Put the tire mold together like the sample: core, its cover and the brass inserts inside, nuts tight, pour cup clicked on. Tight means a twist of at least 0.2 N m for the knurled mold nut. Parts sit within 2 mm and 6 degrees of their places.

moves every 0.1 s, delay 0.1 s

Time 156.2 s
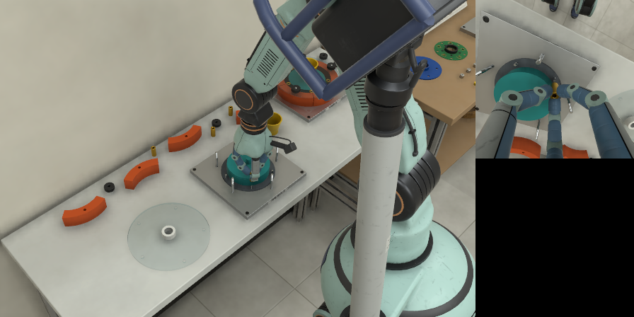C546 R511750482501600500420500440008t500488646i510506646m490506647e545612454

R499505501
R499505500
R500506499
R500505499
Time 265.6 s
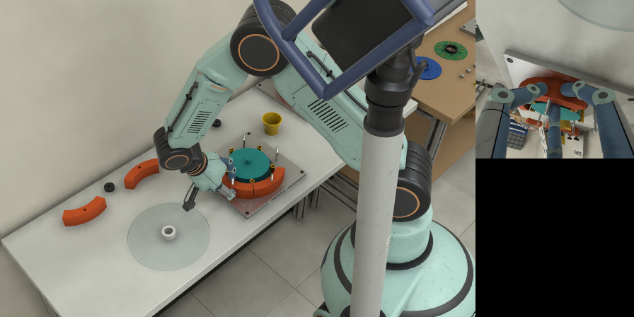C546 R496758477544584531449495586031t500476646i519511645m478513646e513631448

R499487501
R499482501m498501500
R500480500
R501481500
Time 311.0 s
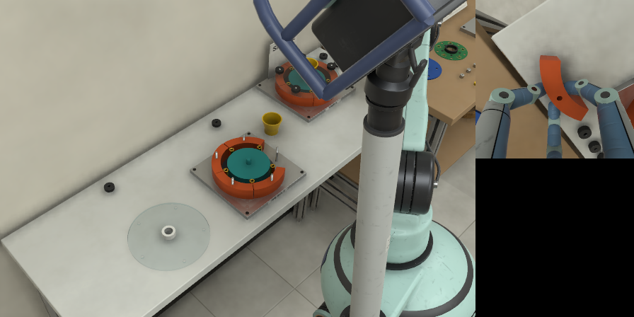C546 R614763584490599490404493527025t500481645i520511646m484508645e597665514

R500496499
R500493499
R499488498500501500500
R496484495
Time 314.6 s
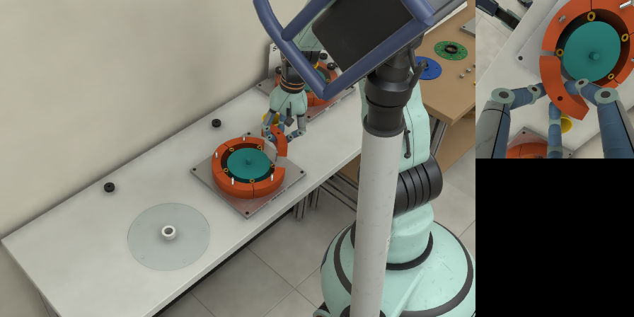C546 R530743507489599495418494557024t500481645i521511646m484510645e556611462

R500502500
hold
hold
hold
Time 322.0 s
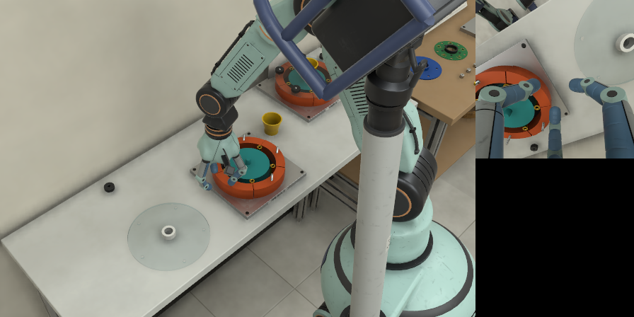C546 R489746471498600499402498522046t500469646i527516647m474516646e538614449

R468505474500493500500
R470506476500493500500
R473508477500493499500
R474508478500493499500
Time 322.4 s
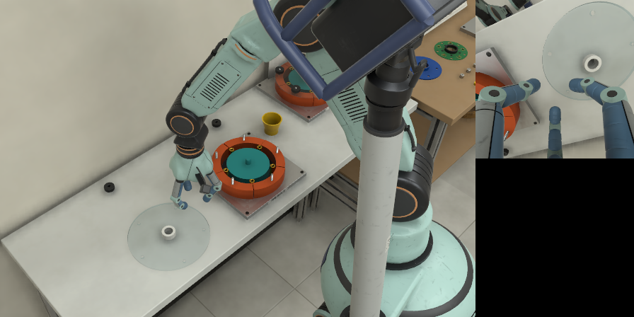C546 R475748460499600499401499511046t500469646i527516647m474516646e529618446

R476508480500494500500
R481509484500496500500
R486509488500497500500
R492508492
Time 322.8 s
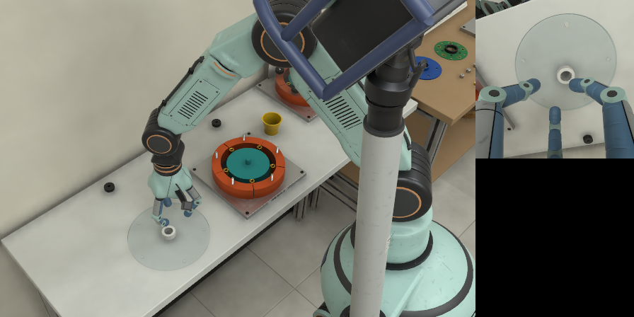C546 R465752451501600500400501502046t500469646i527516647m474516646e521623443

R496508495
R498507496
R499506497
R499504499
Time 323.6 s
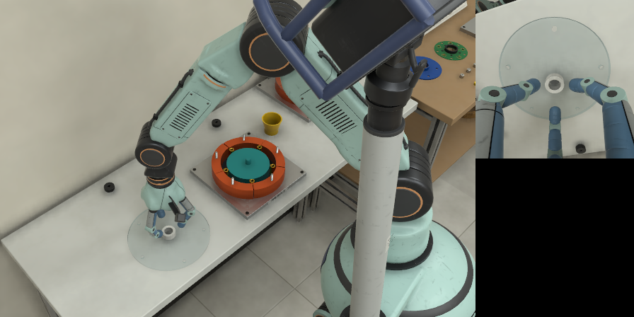C546 R462757448500600500400500501046t500469646i527516647m474516646e516627442

R500501500
R500503500
R500505499
R500505499
R501505500
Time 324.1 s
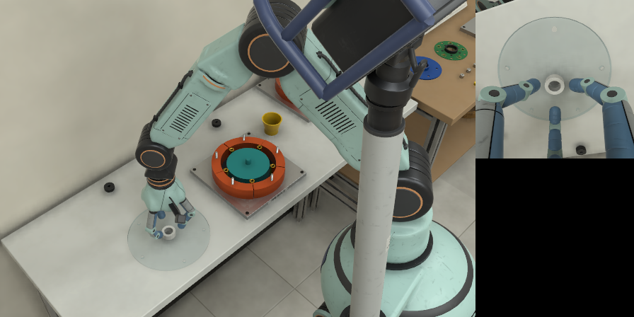C546 R462758448500600500400500501046t500469646i527516647m474516646e516627442

R502505500
R501506500
R500506501
R500506501
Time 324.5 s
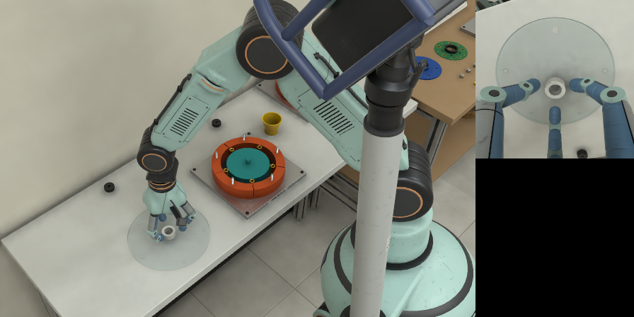C546 R462760448500600500400500501046t500469646i527516647m474516646e515628442

R500505500
R500505500
R499506500
R499506500
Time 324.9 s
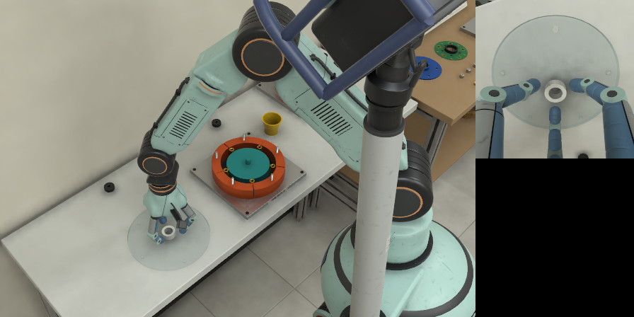C546 R462762448500600500400500501046t500469646i527516647m474516646e513630443

R500504500
R500502500
hold
hold
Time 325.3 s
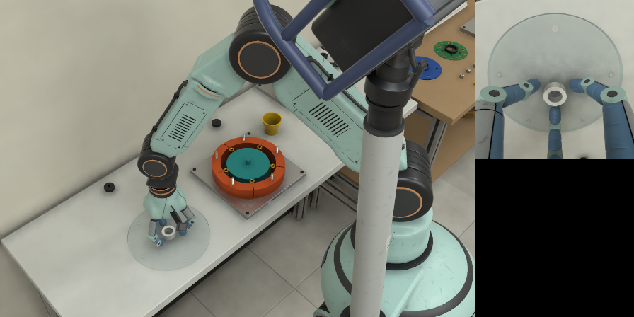C546 R462764448500600500400500501045t500469646i527516646m474516646e512631443

hold
Rt500508500i493496500m506496500
Rt500511500i490494500m509494500
Rt500508500i493496500m507496500
R500501500t500504499i494496498m506496498
Rt500509496i488493494m511493494
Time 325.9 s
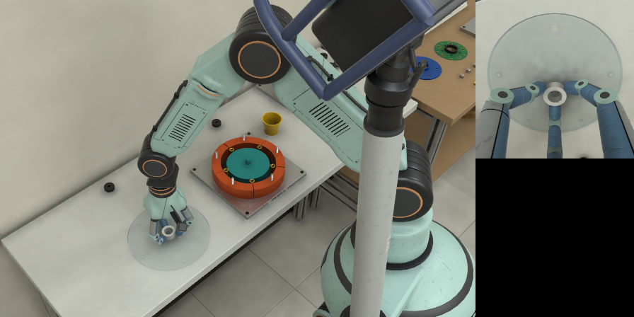C546 R462764448500600500400500501029t500478647i520512647m480512646e512631443

Rt500514493i482489490m518490490
hold
Rm516491492
hold
Rt500510496i487492494m513493494
Rt500508497i489493495m511494495
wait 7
Ri490493495m510495496
hold
R501499500
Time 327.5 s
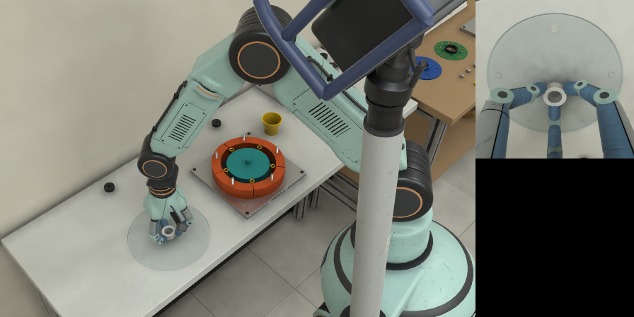C546 R462764448500600500400500501026t500479646i518511646m481510645e512631443

R501498500
R500497500
R500495500t500510496i488492494m512493494
R500495500t500511495i486491493m514492493
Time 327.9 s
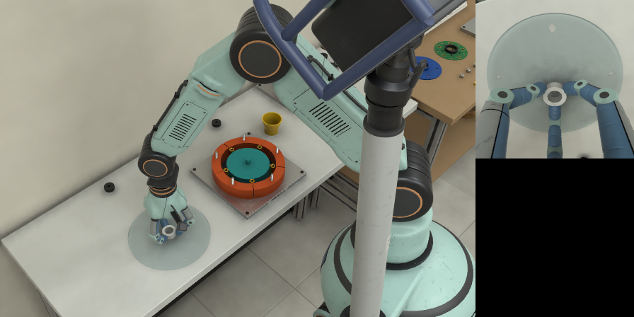C546 R462764448500600500400500501026t500479646i518510646m482511646e513630443

R500495500t500512494i485491492m515491492
R500495499
Rt500512495m514491493
hold
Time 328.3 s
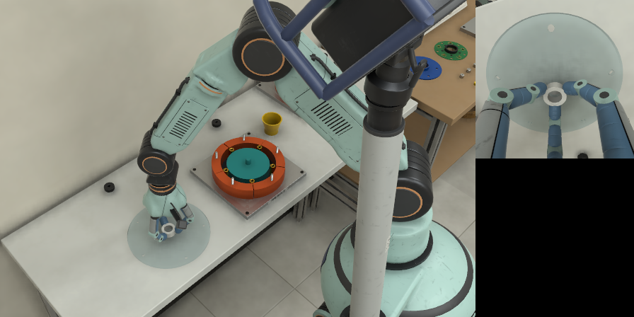C546 R462762448500600500400500501026t500479645i519510646m482511645e514629443

hold
R500498501
R501496501
R501493501
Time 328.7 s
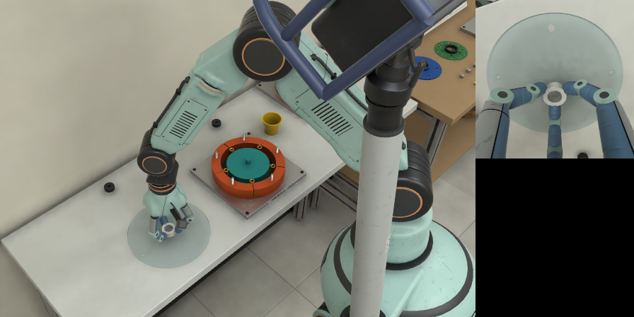C546 R462761448500600500400500501026t500479646i519510646m482510645e514629443

R502490502
R503485503
R504482504500499500500
R506481506
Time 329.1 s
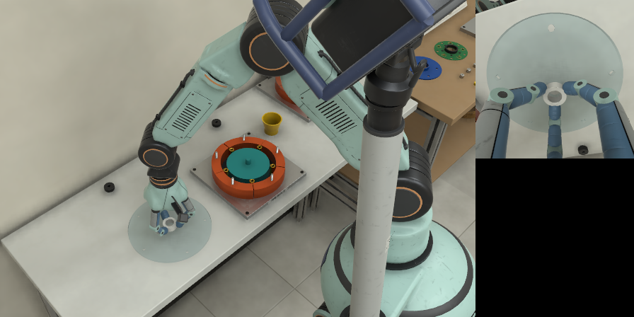C546 R463756449500600500400500501026t500479646i519510646m482510645e517626443

R508481508500499500500
R509481510500498500500
R510481511
R513484514500498500500
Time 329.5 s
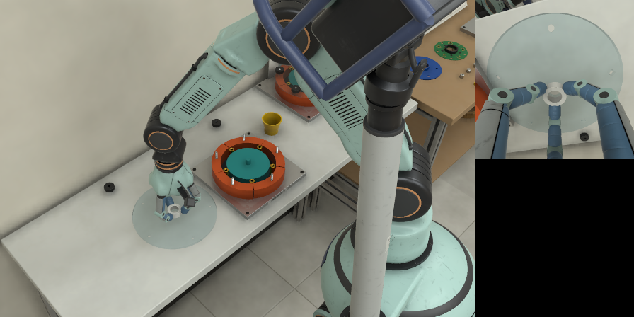C546 R467748453500600500400500499026t500479646i519510646m482510645e523621443

R516486517500497499500
R517488519
R517491518500498500500
R518494519501497500500
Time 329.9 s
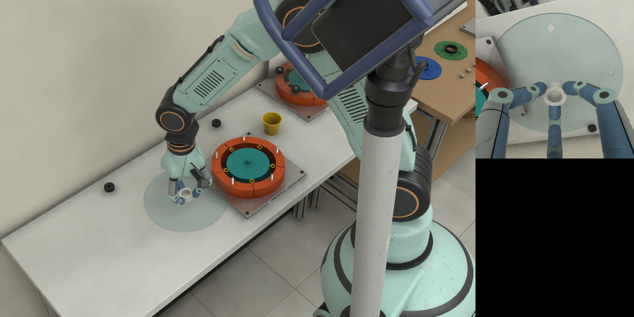C546 R474743460500600499400500495026t500479646i519510646m482510645e530617445

R520496521501497500500
R521498524500498500500
R522499525500498500500
R522500526500497499500
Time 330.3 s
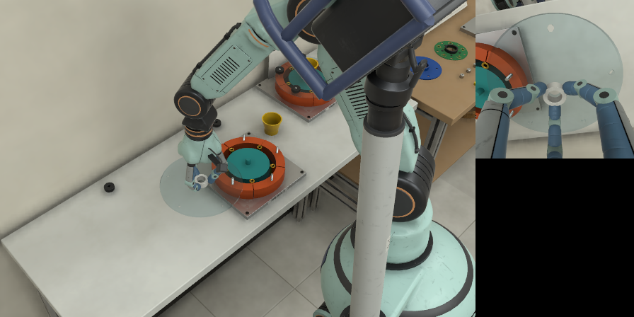C546 R482741470499600500400499492026t500479646i519510646m482510645e536614447

R523501525
R523500523501498500500i484492492m513490492
R523499523501497500500
R522499522500497500500
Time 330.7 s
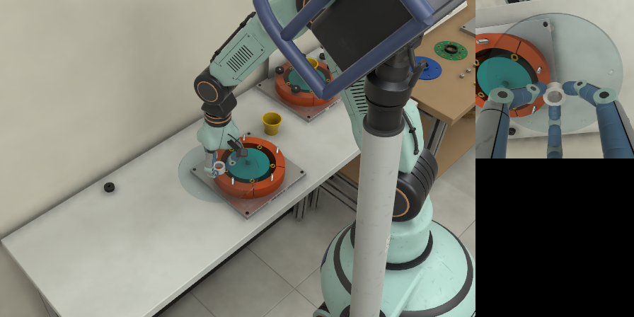C546 R493742480499600500401499488026t500479646i518510646m482510645e541613451

R521500521500498500500
R521500521501498499500
R521499520501498499500
R519500519500498500500
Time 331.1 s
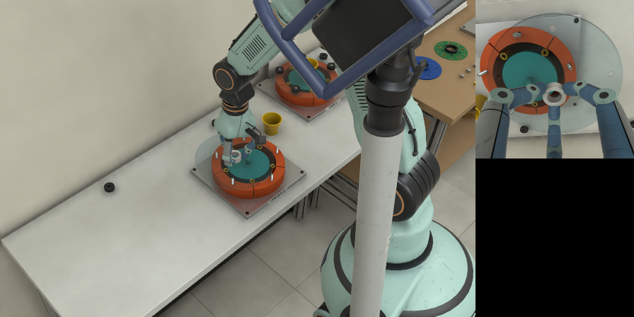C546 R502742489500600500401500484026t500479646i518510646m482510645e544612454

R516502517500498500500
R513504513i486491493
R509504509
R505504506
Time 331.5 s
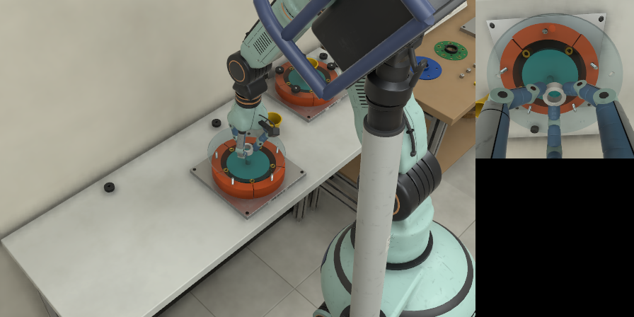C546 R509743496499600499402499482026t500479646i518510646m482510645e546613457

R502504503
R500504502
R500503501
R501502501501499500500
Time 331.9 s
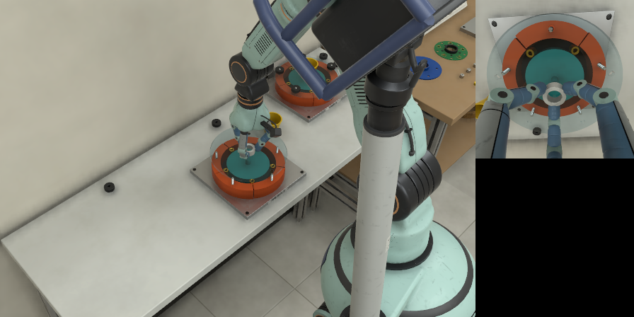C546 R509745497500600500402500482026t500479646i518510646m482509645e546614458

R501501501t500513494m514492493
R500500500500500500500
R500500500
hold
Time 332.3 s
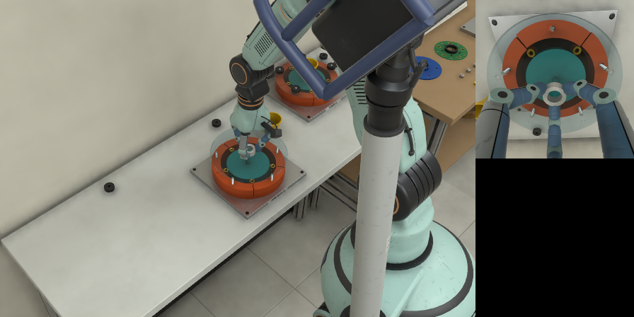C546 R510746498500600500402500481026t500479646i518510646m482510645e545614459

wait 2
R500500499
R499501499
R499501499499500499500
R499501500
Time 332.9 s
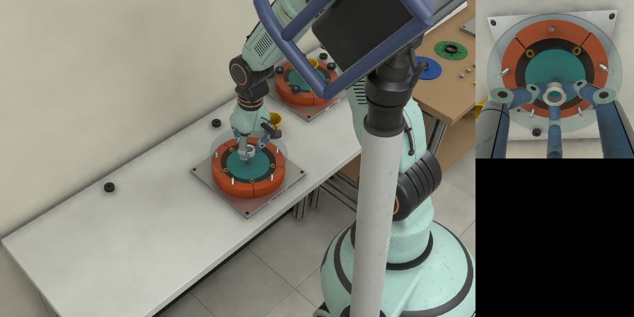C546 R509746498500600500402500481026t500479646i518510646m482510645e545614459

R500502500
R500502500500501500500
hold
hold
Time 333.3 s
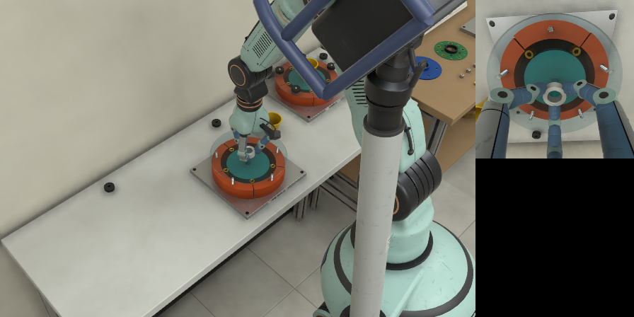C546 R509747497501600499402501482026t500479646i518510646m482510645e544615460

hold
R500500501
hold
R500500501
R500501500
R500502500
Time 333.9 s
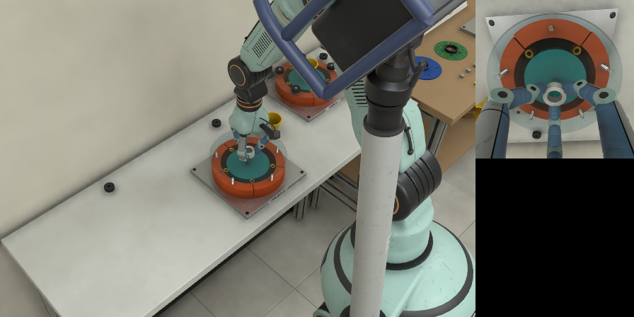C546 R509747498501600499402501482026t500479646i518510646m482510645e544615460

R501502500
R501502500
R500503500
R500504500
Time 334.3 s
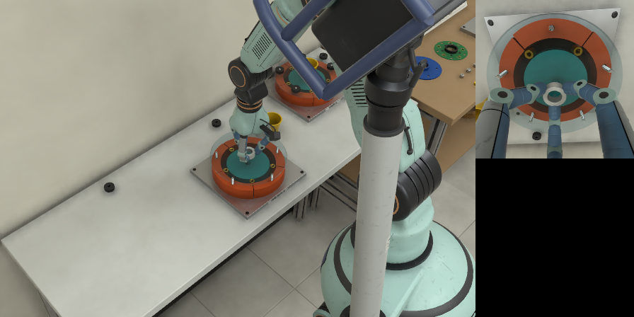C546 R509749498501600499402500482026t500479646i518510646m482510645e543615461

R501504500
R501505500
R500505500
R499505500i485491492m513490493
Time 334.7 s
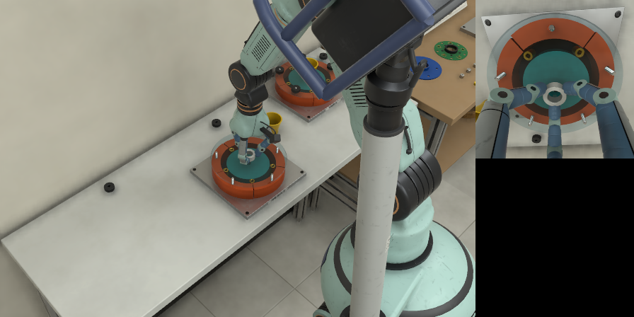C546 R510751498501600499402501482026t500479646i518510646m482510645e542616462

R499504500
R500503500
R500503500
R500503500
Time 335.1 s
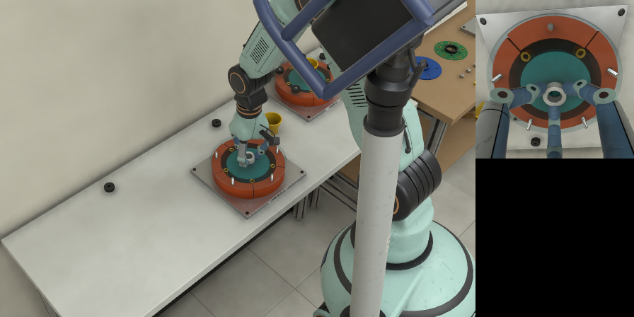C546 R509753498501600499402501482026t500479646i518510646m482510645e541617463

hold
R500499500
hold
R500500500
hold
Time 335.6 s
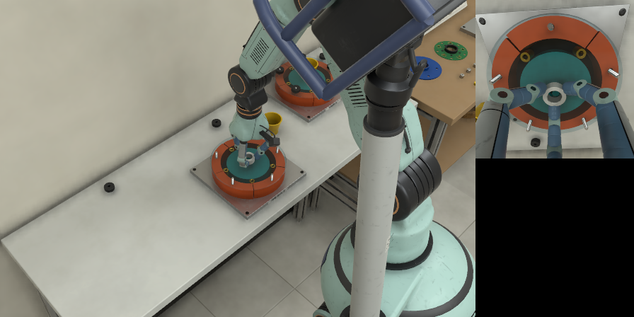C546 R509753498501600499402501482026t500479646i518510646m482510645e541618463

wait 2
Rt500506498i492496497m507495497
R500499500t500501500i499500500m501500500
R500497499t500498500i502501500m498501500
R500494499t500496500i503502500m497502500
R500490500t500487500i511506500m489506500
R500487501t500486501i513508501m488507501
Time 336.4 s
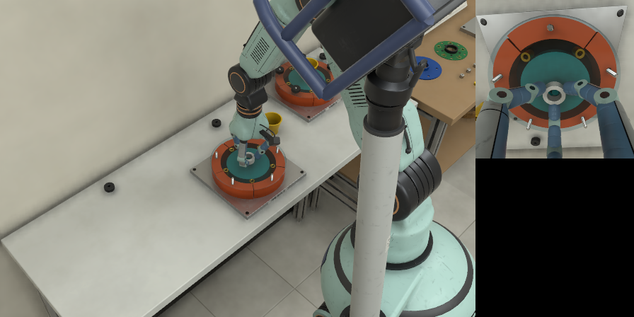C546 R509752498501600499402501482029t500477646i520511646m480511646e542617462

R499485502
R498484504t500495500m494504500
R498487506m497502500
R497492505499500499500
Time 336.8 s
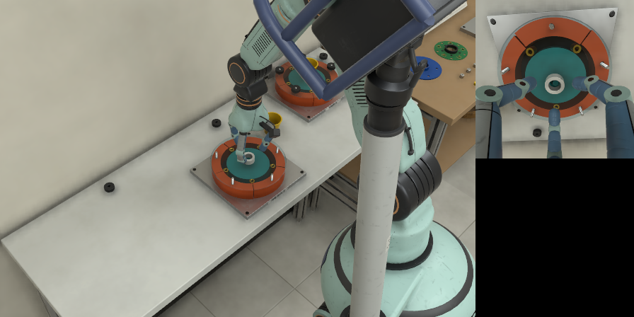C546 R509746498501600499402500482055t500464647i531518647m469517647e545614459

R497495504
hold
R500500500
hold
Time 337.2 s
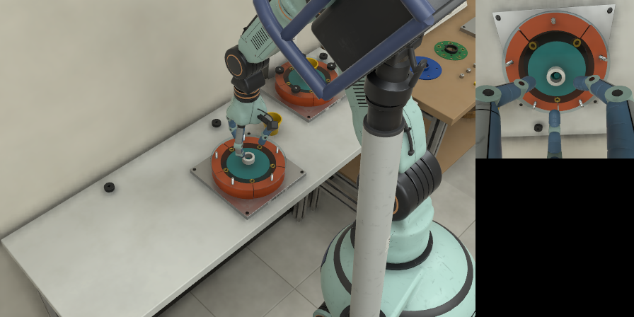C546 R508743500501600499402501482059t500462646i532519647m467518646e545614459

Rt500499500i501501500
Rt500493502i506504502m494504502
Rt500480504i518511503m482511504
Rt500467502i530517501m471517502
Rt500463498i532518498m469518498
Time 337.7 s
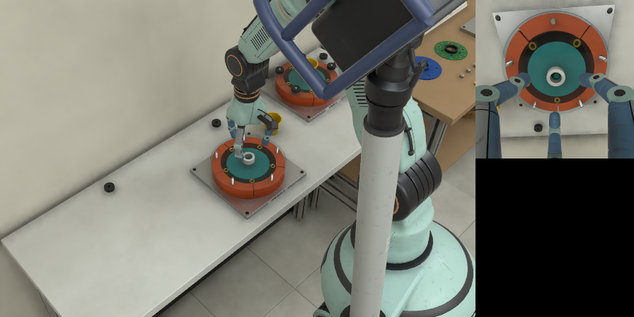C546 R508743500501600499402501482085t500449650i543525650m456525650e545614459

Rt500476496m478513496
Rt500488497
hold
hold
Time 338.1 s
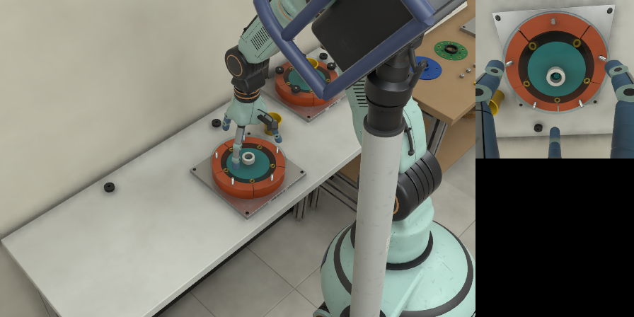C546 R508743500501600499402501482142t500418647i570540647m430541647e545614459

hold
R499500502500501500500t500506500i495497499m505497500
R498500504500503500500t500513500i490494500m510494500
R496500508500505500500t500512500i490495500m510494500
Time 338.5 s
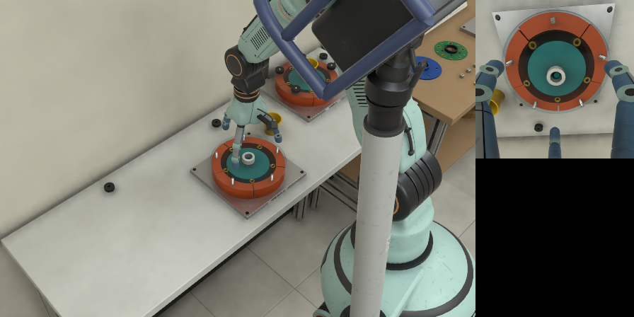C546 R508743501501600499401501483140t500421647i567539647m433539647e545614460

R495501512500508500500t500510500i491495500m509494500
R493502516500511500500t500506500i491495500m510494500
R491502521501513500500t500505500i491494500m510494500
R490502524501515500500t500505500i491494500m510495500
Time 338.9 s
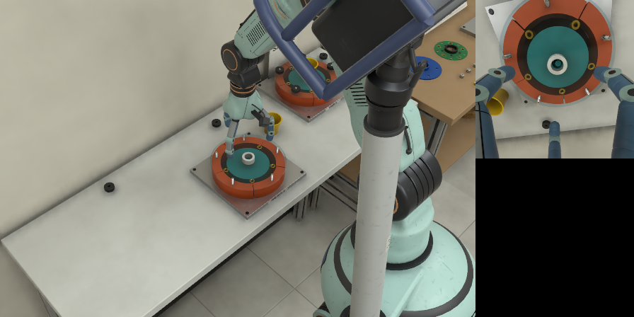C546 R505744506501600498400501497112t500434647i555532647m445531647e543616462

R489502526501517501500t500506500i491494500m510495500
R490502527501517501500t500508500i490495500m510494500
R491503527500517500500t500508500i490495500m510494499
R491504526500517500500t500509500i490495496m510494495
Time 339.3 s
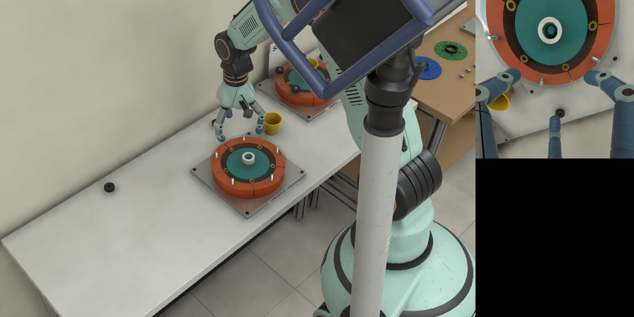C546 R501744518501600499402501522089t500442647i544525647m457525647e540621469

R490506526501517500500t500508500i490494492m510494491
R489509525501517500500t500508499i490494488m511494487
R488511525501517500500t500511495i490494489m510494490
R488513526501517501500t500512492i491495493m505497495
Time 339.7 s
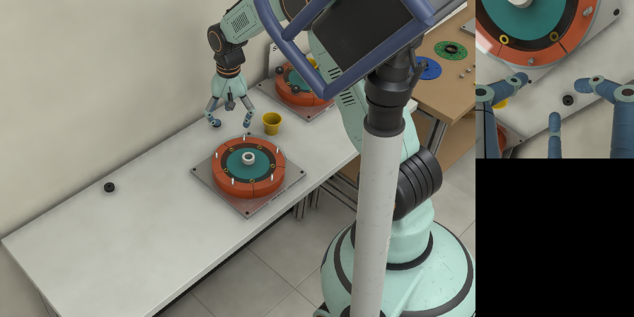C546 R496748529501600499411501546061t500453646i530518637m471517636e536628476

R488515526501516501500t500512489i497498497m503498498
R489516524501514500500t500513490i497498499m502499499
R491516521501512500500t500509495i499500500m501500500
R493515516501510500500t500502502i496497498m504498498
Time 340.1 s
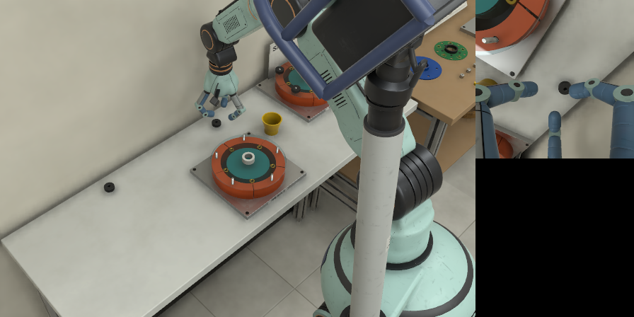C546 R491754540501600499424501565042t500470634i525514633m475514632e532637484

R494513512501508501500t500493504i499499500m501499500
R495511508t500498498
R496509504500502500500t500503496i501501501
R497506502500501500500
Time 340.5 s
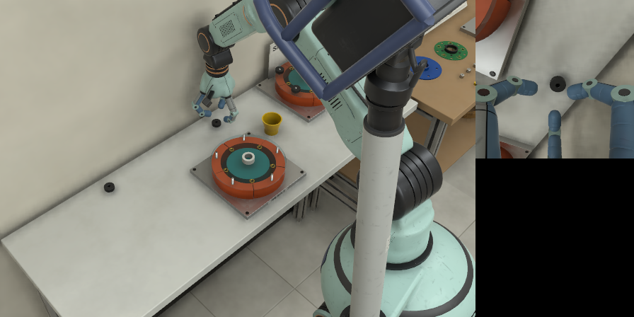C546 R489760545500600500431500572041t500468635i523513632m477513632e530644488

R498505502t500503499
R499503502t500502499
R500502501t500502500
R500501500
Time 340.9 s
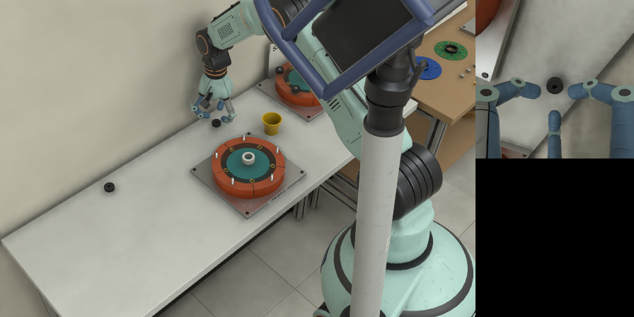C546 R488761545500600500431500573039t500472633i523514633m477513632e529646489

hold
hold
R499501500
R499503499
R499505499
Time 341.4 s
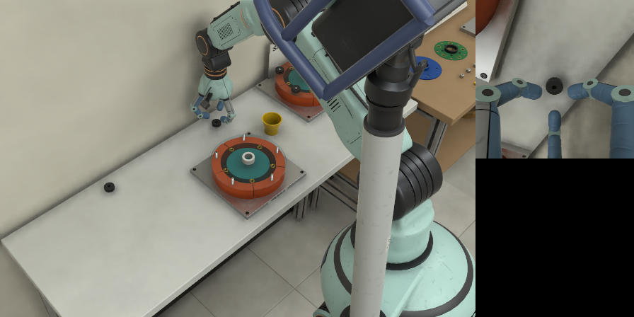C546 R488762545500600500431500573038t500473633i523514633m477513632e529646489

R499506499
R499507499
R499508499
R499507499
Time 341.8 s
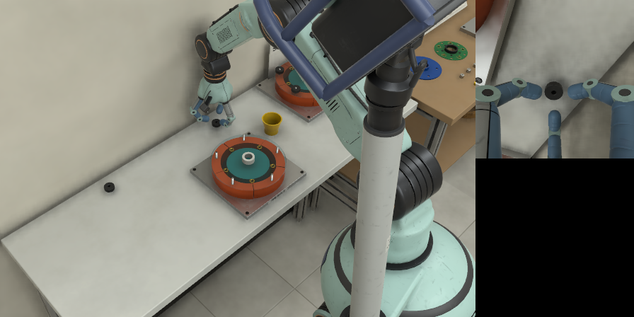C546 R488765545500600500431500573038t500473633i523514633m477513632e528648490

R500506499
R501505499
R501505500
R500504500
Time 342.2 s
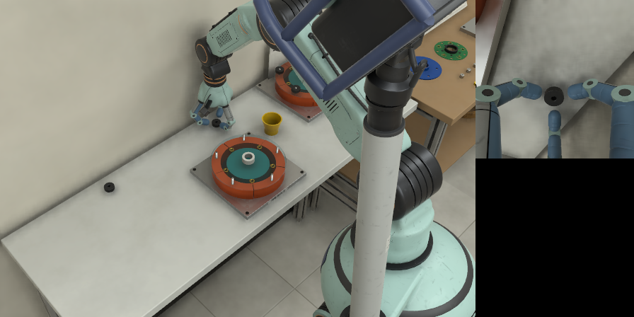C546 R488767544500600500431500573038t500473633i523514633m477513632e527649490

hold
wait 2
R500501500
hold
R500501500
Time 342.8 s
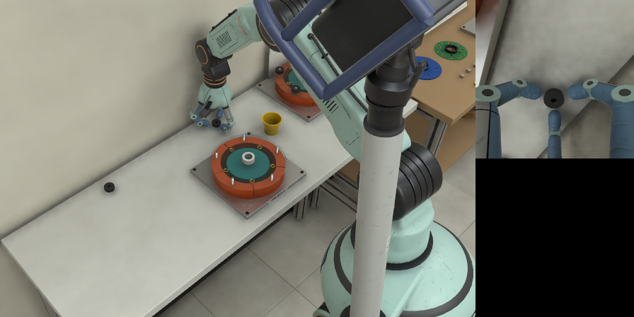C546 R488768544500600500431500573038t500473633i523514633m477513632e527650491

R500501500
hold
R500501500
R500502500
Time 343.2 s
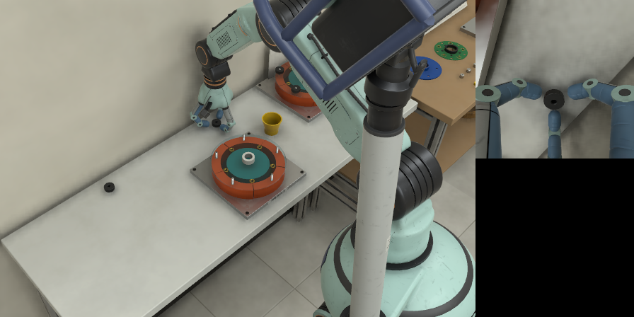C546 R488769544500600500431500573038t500473633i523514633m477513632e527650491

hold
hold
R500500500
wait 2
Rt500505500i496497500m504498500
hold
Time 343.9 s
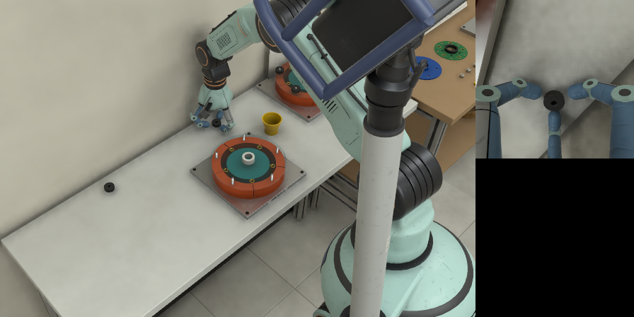C546 R488769544500600500431500573037t500473633i523514633m477513632e527650491

Ri496497500m504498500
Rt500503500i495498500m504498500
Rt500503500i495498500m504498500
Rt500503500i495498500m504498500
